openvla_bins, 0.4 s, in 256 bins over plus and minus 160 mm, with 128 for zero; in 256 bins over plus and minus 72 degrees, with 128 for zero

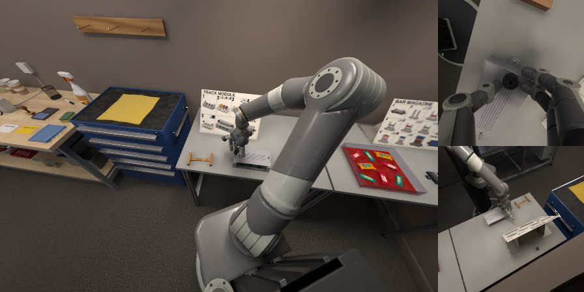R 113 29 880, 0 63 78, -23 -76 61, 34, tips 0 -30 176, 30 27 178, 0 28 178, -30 122 159. Base. Camera 788, 0 -63 -78

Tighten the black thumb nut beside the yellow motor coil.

124 124 130 128 76 64 57 128 128 128 128 128 128 128 128 128 128 128 128 128 128 128
